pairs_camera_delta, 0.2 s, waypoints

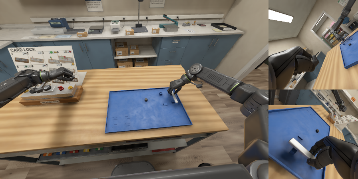R 268 28 654, 0 67 75, -100 7 -6, 13, tips 13 25 104, 19 51 105, 6 51 106, -8 35 48, -18 35 43. L -365 -70 573, 59 23 77, -67 68 31, 0, tips 29 -54 85, 17 -35 54, 4 -34 54, -8 -32 49, -19 -32 46. Base. Head -5 48. Camera 551, 0 -67 -75

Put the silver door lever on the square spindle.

R: position x=-4 y=-22 z=-25 rotation rx=+0.1 ry=+0.4 rz=+0.7 grip=-12 thumb thumb_x=+2 thumb_y=+20 thumb_z=-7 index index_x=-1 index_y=-10 index_z=-4 middle middle_x=-1 middle_y=-11 middle_z=-5 ring ring_x=+0 ring_y=+0 ring_z=-1 little little_x=+0 little_y=-1 little_z=+0 | L: position x=+0 y=+0 z=+0 thumb thumb_x=+0 thumb_y=-1 thumb_z=+0 index index_x=+0 index_y=+0 index_z=+0 middle middle_x=+0 middle_y=+0 middle_z=+0 ring ring_x=+0 ring_y=+0 ring_z=+1 little little_x=+0 little_y=+1 little_z=+0 | base forward=+0 left=-1 turn_left=+0.0
